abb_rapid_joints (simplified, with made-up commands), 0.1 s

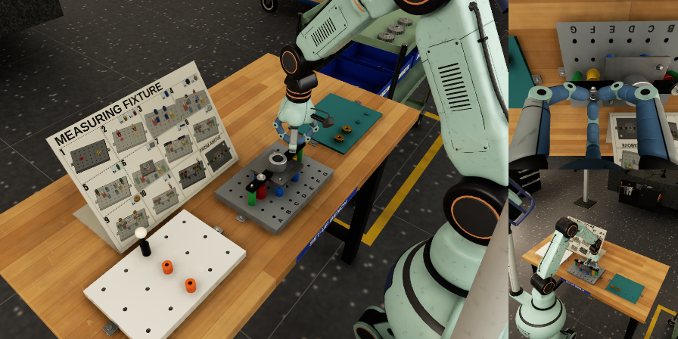R joints 12 22 111 2 40 -73, 433 -94 942, 0 0 -100, 50 87 0, 16, tips 0 -16 132, 14 8 132, -14 8 132. Torso joints 281. Base. Camera 4 610 1619, 45 -57 -69, -78 -63 1
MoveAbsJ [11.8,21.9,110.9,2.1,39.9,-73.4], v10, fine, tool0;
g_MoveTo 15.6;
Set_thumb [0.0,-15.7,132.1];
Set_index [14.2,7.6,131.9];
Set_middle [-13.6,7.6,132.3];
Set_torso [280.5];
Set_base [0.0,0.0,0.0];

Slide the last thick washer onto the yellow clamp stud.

MoveAbsJ [11.9,22.3,110.8,2.1,39.5,-73.5], v20, fine, tool0;
g_MoveTo 0.7;
Set_thumb [0.0,-11.2,129.4];
Set_index [8.9,4.6,128.3];
Set_middle [-8.2,4.4,128.5];
Set_base [0.0,0.1,0.0];
